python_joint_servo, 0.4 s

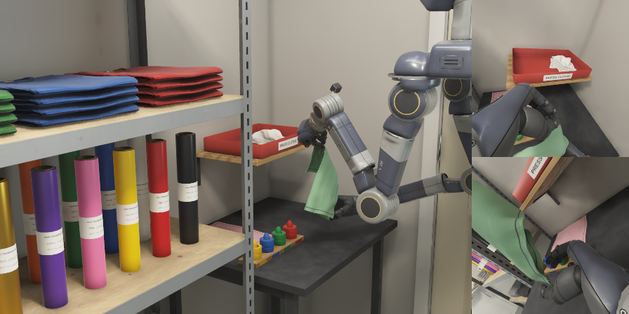R joints 19 -10 -22 75 100 -51 -31, 406 33 889, -1 99 -11, 100 1 0, 40, tips 15 19 124, 23 74 125, 6 75 126, -10 40 66, -22 39 59. L joints 5 19 -8 124 34 -93 37, 441 44 1117, 0 -71 -71, -100 0 0, 0, tips 18 -37 124, 24 -45 124, 5 -44 124, -10 -43 56, -22 -42 51. Torso joints 673. Base. Camera -461 1659 1490, 59 -77 -22, -80 -61 -2
right.servo_j([0.327, -0.173, -0.379, 1.310, 1.748, -0.888, -0.542])
right.gripper.move(0.040)
right.move_thumb(0.015, 0.019, 0.124)
right.move_index(0.023, 0.074, 0.125)
right.move_middle(0.006, 0.075, 0.126)
right.move_ring(-0.010, 0.040, 0.066)
right.move_little(-0.022, 0.039, 0.059)
left.servo_j([0.083, 0.336, -0.135, 2.156, 0.597, -1.620, 0.653])
left.gripper.move(0.000)
left.move_thumb(0.018, -0.037, 0.124)
left.move_index(0.024, -0.045, 0.124)
left.move_middle(0.005, -0.044, 0.124)
left.move_ring(-0.010, -0.043, 0.056)
left.move_little(-0.022, -0.042, 0.051)
torso.move(0.673)
base.move(0.000, 0.000, 0.000)

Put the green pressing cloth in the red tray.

right.servo_j([0.310, -0.170, -0.433, 1.304, 1.786, -0.819, -0.566])
right.move_little(-0.021, 0.039, 0.059)
left.move_thumb(0.017, -0.056, 0.116)
left.move_index(0.020, -0.037, 0.120)
left.move_middle(0.005, -0.036, 0.120)
left.move_little(-0.021, -0.041, 0.051)
